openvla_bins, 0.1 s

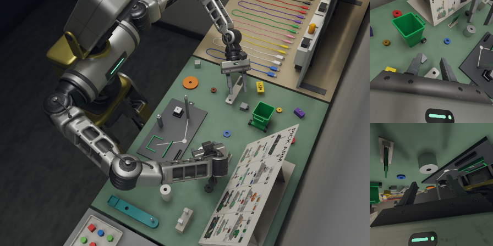R 71 92 1305, -16 -20 97, -95 28 -10, 73. L 211 -129 1403, 14 98 16, -99 14 -1, 46. Base. Camera 1231, -7 -53 -85

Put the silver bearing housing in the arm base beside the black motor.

128 128 128 128 128 128 169 147 130 121 128 124 120 106 128 128 128
